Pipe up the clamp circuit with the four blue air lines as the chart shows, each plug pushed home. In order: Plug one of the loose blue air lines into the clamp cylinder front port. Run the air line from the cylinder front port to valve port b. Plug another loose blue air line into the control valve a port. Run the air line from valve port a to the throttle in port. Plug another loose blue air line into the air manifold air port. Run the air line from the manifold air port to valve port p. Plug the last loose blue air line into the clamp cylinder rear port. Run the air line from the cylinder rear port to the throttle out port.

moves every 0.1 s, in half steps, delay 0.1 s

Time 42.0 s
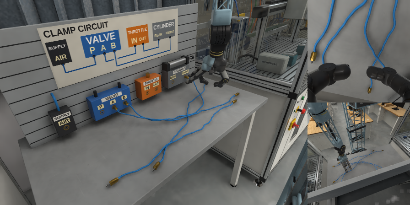C530 R575609479503598521412492548026t500474658i530619662m500523660r470623658e572426461

R613504541501534502500i500503497
R610514536501534502500i500503497
R607530533499534502500i500503497
R599542529499532502500i500503497
R581542523501528502500i500504496
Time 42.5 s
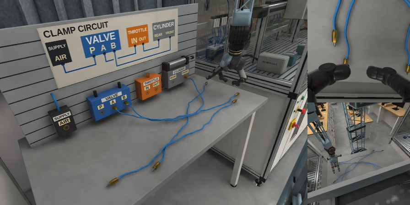C530 R601612488506598519429491570026t500474658i530617664m500523660r470623658e593430458

R556534514500524500500
R529518507502516499500i500506495r500502498
R509506502
hold
Ri500505496
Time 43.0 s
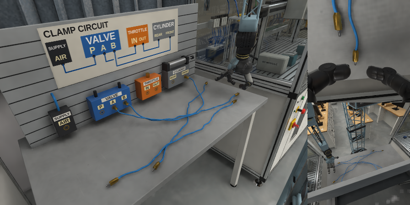C530 R614619492509598518442490581026t500474658i530617664m500523660r470623659e600438457

R498504499t500502500i500507494m500498500r500502498
R492518494m500499500
R487538489t500502499i500503497m500496498r500501499
R484554488t500501500i500502498m500499500r500502498
R488558493i500501499
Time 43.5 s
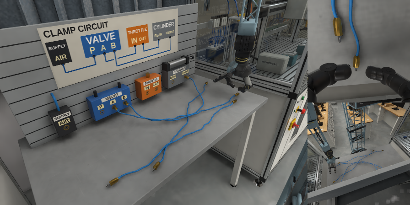C530 R612625490509598518442490581022t500476657i530623658m500521659r470622660e599442457

R495552495t500503499i500498501m500496499r500501499
R499540498t500501500i500500499m500499500r500503497
R500526500i500501499
R500516500t500504499i500498502m500495498r500502498
Rt500501501i500501500m500500501r500504496
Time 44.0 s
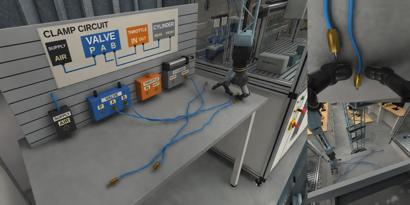C530 R611635490509598518442490581019t500477657i530624657m500519659r470621661e598453457

Rt500501500m500498500r500504496
Rt500500502m500502502
Rr500503497
Rm500499501r500505496
R501502502t500503501m500495500
Rt500504501
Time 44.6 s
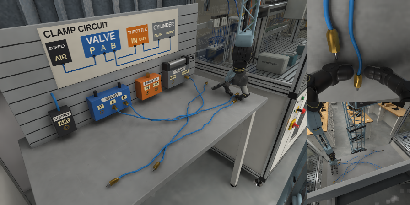C530 R611635489509598518442490581015t500480657i530625657m500518660r470620661e598454457

R501502504t500504501m500495500
R503502503t500503501m500495500
R503502503t500503501m500495500
Rt500503501m500495500
R502502501t500498501m500495500
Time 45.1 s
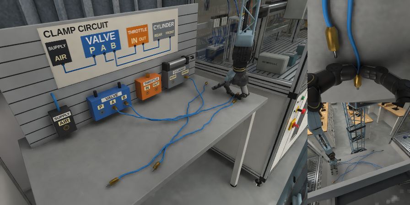C530 R612635490509598518442490581002t500485658i530625657m500511660r470623659e598454457

R503500503t500498500m500494499
R501492502m500494499
R498478501500498500500t500502499m500497498
R496454499500488500500t500506497i500497502m500493495r500499501
R491432498500478500500t500507497i500492507m500492494r500494505
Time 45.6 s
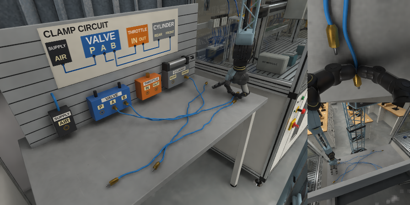C530 R612633490509598518441490580000t500483658i530624657m500507661r470623659e598452457

R480416495498470501500m500492495r500491508
R462410492498464499500t500506497i500492506m500491494r500491507e501408498
R441422483498462499500t500507497i500492506m500489493r500492506e485420500
R420442474498462501500t500508496i500492506m500488492r500494504e466436503
R405468470498460501500t500508496i500492505m500486492e444462509
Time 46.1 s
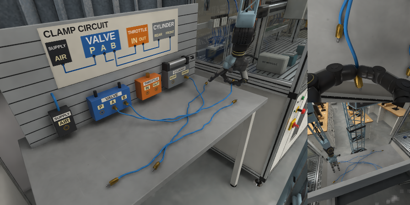C530 R602613488504598520421491560000t500485658i530613667m500507661r470610669e599432457

R394490471498460499500t500509495m500485490e433482512
R391502468498462499500i500497502r500502499
R396504469498462501500t500510494i500495503
R400502468498462501500
R400496470500462500500i500497501
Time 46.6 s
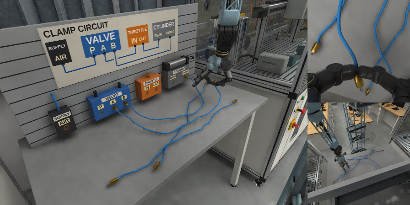C530 R576611480498598519405492529000t500485658i530604672m500507661r470607671e583427460

R396494469500462500500i500498501
R397496466498462501500i500498501
R399498466498462501500i500496502
R399498466499462498500i500497501
R396498469499460498500
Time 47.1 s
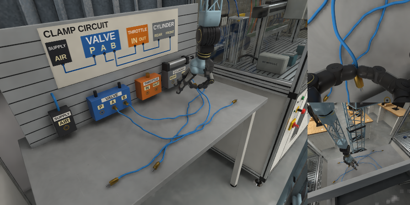C530 R550610472492598516400492496000t500485658i530599675m500507661r470608671e563426461

R394500471500460500500i500498501
R399502472498462501500i500497501e422502488
R401504473498462501500e419504485
R396510483498462499500e423510484
R393520494499462498500i500499500
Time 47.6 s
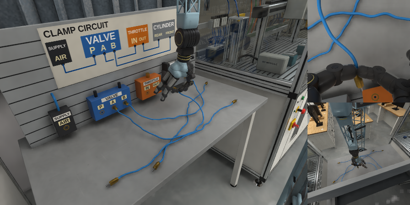C530 R524610465488599512408493462000t500485658i530595676m500507661r470608671e539426458

R396530508500462500500
R407538517500462500500
R429536522500466500500
R455528517500472500500
R478514510501484502500
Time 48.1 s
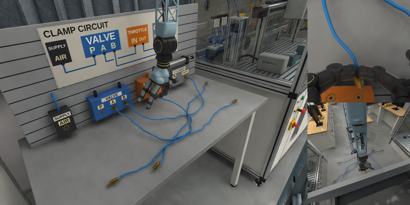C530 R502618468486599507423494437000t500485658i530594676m500507661r470608670e524435455

hold
Rt500509495m500487492
Rt500506497i500499501m500491495
R499500502500502500500t500505497m500492495
R496500516500512500500m500492495
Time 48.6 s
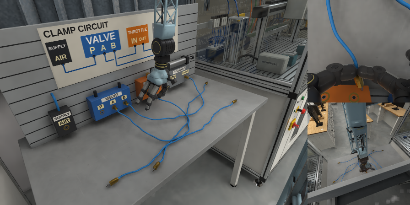C530 R499620469485599506428493431000t500485659i530594676m500507661r470608670e525437455

R492502529500520500500i500501500
R492502525500516500500
R497500511t500507496m500491494
Rt500506497i500499500m500492495
Ri500499500
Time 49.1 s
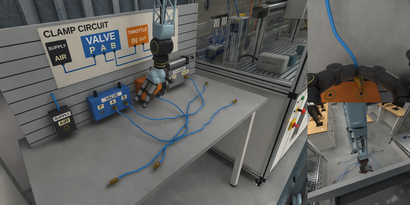C530 R498620473485599508421493439000t500485659i530595677m500507661r470608670e525438455

hold
R497500503
R494500508
R490502509
R490502509
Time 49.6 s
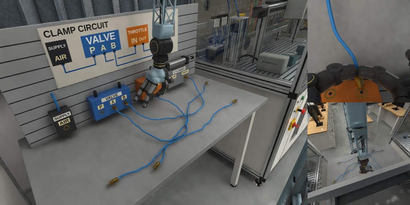C530 R497620474485599508421493439000t500485659i530594677m500507661r470608670e525438455

R492502508
R494502508
R495502505
R495502504
R494500500500498500500
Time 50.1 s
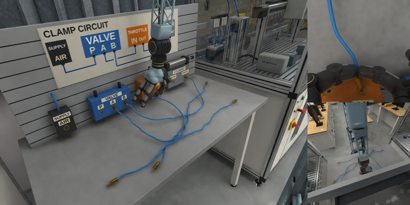C530 R496621476485599508421493439000t500485659i530594677m500507661r470608670e524439455

R491498496502494501500
R490496494502492501500i500501500m500490494
R490494494502494501500t500507496m500489493
R491494496502494501500t500508495m500488492
R489494499502492501500t500509495m500486492
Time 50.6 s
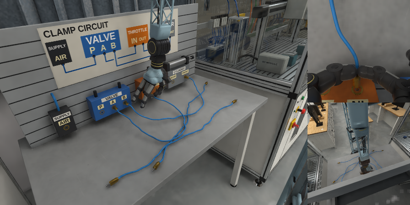C530 R494620475484598508424493435000t500485659i530595677m500507661r470608670e523439454

R484496509503488503500t500510494m500485490
R481494520505484505500m500484490
R482496524t500511494
R478496525503494503500
R481500520
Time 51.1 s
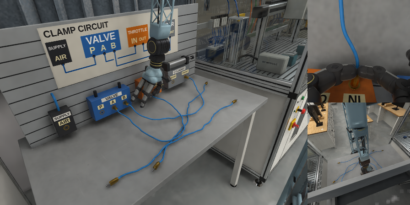C530 R492620477482598509430494429000t500485659i530595677m500507661r470608670e525439455

hold
R493500506
R502500493
R504500491
hold
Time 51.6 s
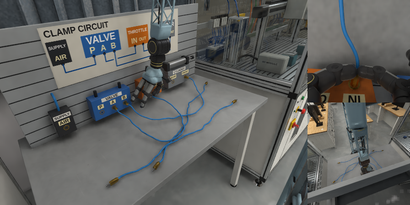C530 R492620476481598510430493428000t500485659i530595677m500507661r470608670e525439455

hold
R501502496m500485490
R503502495t500506495i500508496m500492493r500504497
R502502493t500497498i500520488m500506497r500506495
R504498491t500490500i500521487m500515499r500514489
R507486488t500489501i500516489m500517500r500514489
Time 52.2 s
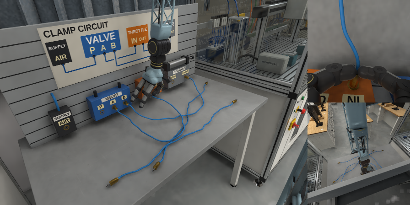C530 R492620476481598510431493428003t500483658i530607670m500509659r470611668e525439455

R508468483500498500500t500491500i500514489r500511491
R504454463500490500500t500496500m500505501
R497448438499478498500t500499499i500506495
R487458414499468498500r500502498
R474472399498464499500r500503497e454466477
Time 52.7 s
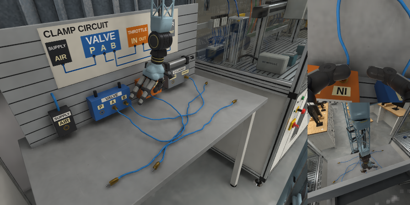C530 R493612468480598508436494423027t500474658i530624657m500524660r470623659e523430454

R468490386498462499500e438486471
R468496384498462499500e426492465
R467500381498462499500e417498456
R469500380498462499500e413500449
R471500381498462501500e415502447
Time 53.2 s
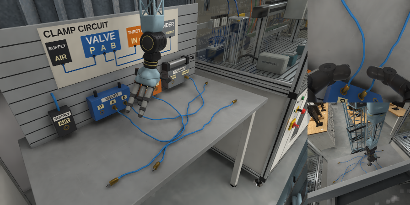C530 R486608440480598501465493407026t500474658i530624657m500524660r470622659e506425445

R472498385500462500500e416502442
R470500386499462498500
R468500384498462499500
R468500384498462499500
R472502385498462499500
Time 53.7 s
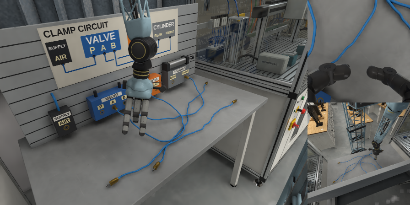C530 R477608407482598492501492400026t500474658i530624657m500524660r470622659e483426429

R468504386500462500500
R466506385500462500500e422510405
R465510383499462498500e427514400
R468518384498462499500e429520393
R468532386498462499500e435536392
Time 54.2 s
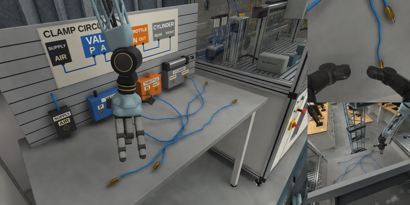C530 R469610378486598486534492406026t500474658i530624657m500524660r470622659e462428405

R471544394498462501500e446546401
R478544419500466500500e462546421
R484534448500474500500e474530445
R493518475499484498500
R497506490
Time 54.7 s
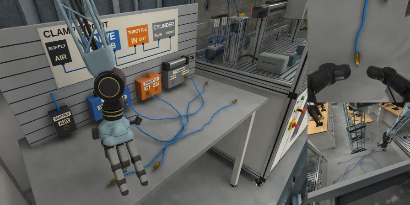C530 R463619357491598482559491420026t500474658i530624657m500524660r470622659e450438383

hold
hold
R505516505t500501500m500498499r500502498
R510536508t500504500m500495499
R508554508t500502499i500499501m500496498r500502498
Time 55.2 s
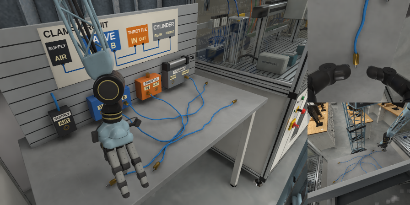C530 R464622357492598482560490421025t500475657i530624657m500523660r470622660e449439382

R502558506t500500501i500501500m500499500r500503497
R501552502t500502501m500499501
R502540499t500502499i500498502m500496499r500502498
R500526500501500502500t500501500i500499500m500499501r500504496
R500516500t500501499m500498499r500504496
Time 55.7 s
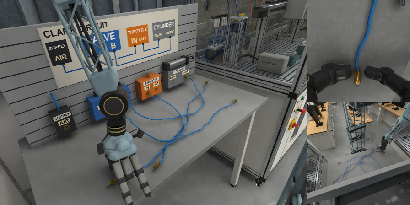C530 R464633358492598482560490421019t500477658i530624657m500519660r470620661e450452383

R500506500t500504499i500499501m500495498r500502498
Rt500501501i500503497m500501501r500505496
Ri500504497m500502501
Ri500505496r500505496
Rt500500501m500498500r500503497
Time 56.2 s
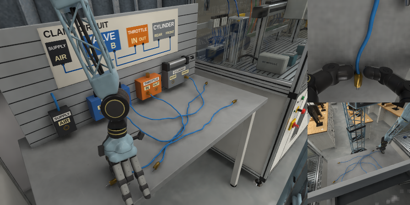C530 R464635358491598482560491421015t500480657i530621660m500518660r470621660e450454382

Rt500504501i500502498m500495500r500502498
R501502498
R501502496t500504500m500495500
R501502496t500503500m500495500
Rt500503500m500495500
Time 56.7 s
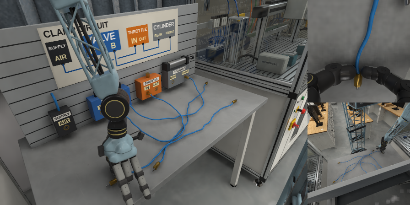C530 R464635357491598482560491421007t500483657i530623659m500514660r470624657e449454381

R501502498t500503501m500495500
R499502498t500503501m500501500
R499500498t500504501m500501500
R499494496t500501499i500502498m500496498
R499486498t500503497i500499501m500489495r500495504
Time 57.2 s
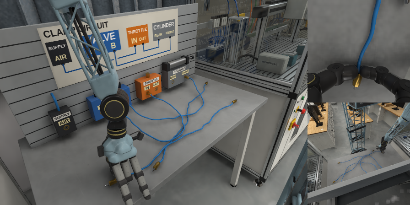C530 R464635357491598482560491421002t500487658i530623659m500512661r470624657e449454381

R498468499500510500500t500506495i500495504m500485492r500493506
R496450501502522499500t500504497i500491507m500491495r500493506e500454506
R491434505502532499500t500504498i500491507m500492496r500492506e500436508
R486428510501536498500i500492506m500491495r500492506
R478430519501540498500t500505497i500492505m500489494r500492506
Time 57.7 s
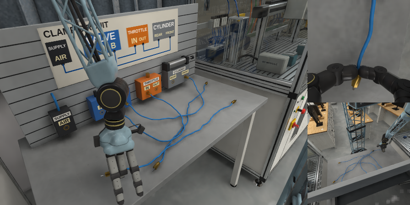C530 R463624357489598485546492412000t500486657i530613666m500509660r470615665e449445381

R468436526502540499500t500507496i500494504m500488493r500492505
R457448533504540499500i500495503m500486492r500492505
R448460537503538497500t500508495i500494503m500485491r500493504
R441478541501538498500i500496502r500493504
R438490546502538499500t500509495i500496502
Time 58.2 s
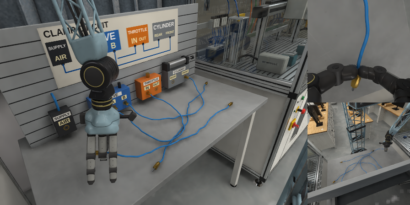C530 R453610365486599491513493401000t500486657i530603673m500508660r470604672e450429383

R438496546504540499500i500495502r500496502
R436496545504540499500r500497501
R433498541504540499500i500496502
R434502545504538499500i500496502r500497501
R436510545504538499500r500497501
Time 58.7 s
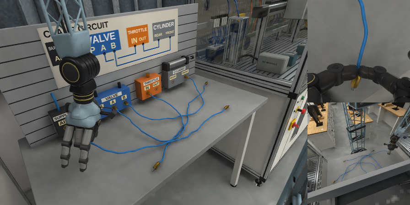C530 R438610376485599498481495402000t500487658i530598675m500508660r470598675e451426384

R440516546504538499500
R441520543504540499500i500499500
R445522542504540499500
R448530544504540499500
R452534542504538499500
